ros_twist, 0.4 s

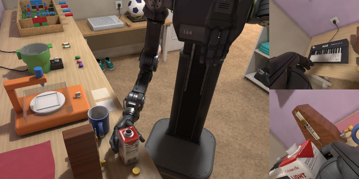R 552 -137 70, 70 70 -17, 71 -71 0, 81, tips 13 -7 104, 18 87 105, 3 86 105, -10 87 102, -23 83 88. L 473 35 413, 0 0 -100, -100 0 0, 81, tips 13 10 103, 18 -89 104, 3 -90 105, -11 -90 102, -24 -88 86. Camera 971 45 644, -74 -29 -60, -38 93 1

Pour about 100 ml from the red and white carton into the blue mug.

right_twist: {linear: {x: 0.001, y: 0.001, z: -0.001}, angular: {x: 0.00, y: 0.00, z: 0.00}}
right_gripper: {position: 0.076}
right_thumb: {thumb_x: 0.000, thumb_y: 0.011, thumb_z: 0.001}
right_index: {index_x: 0.000, index_y: -0.007, index_z: 0.000}
right_middle: {middle_x: 0.000, middle_y: -0.010, middle_z: 0.000}
right_ring: {ring_x: 0.000, ring_y: -0.011, ring_z: 0.000}
right_little: {little_x: 0.002, little_y: -0.018, little_z: 0.009}
left_twist: {linear: {x: 0.000, y: 0.000, z: 0.000}, angular: {x: 0.00, y: 0.00, z: 0.00}}
left_gripper: {position: 0.081}
left_thumb: {thumb_x: 0.000, thumb_y: 0.000, thumb_z: 0.000}
left_index: {index_x: 0.000, index_y: 0.000, index_z: 0.000}
left_middle: {middle_x: 0.000, middle_y: 0.000, middle_z: 0.000}
left_ring: {ring_x: 0.000, ring_y: 0.000, ring_z: 0.000}
left_little: {little_x: 0.000, little_y: 0.000, little_z: 0.000}
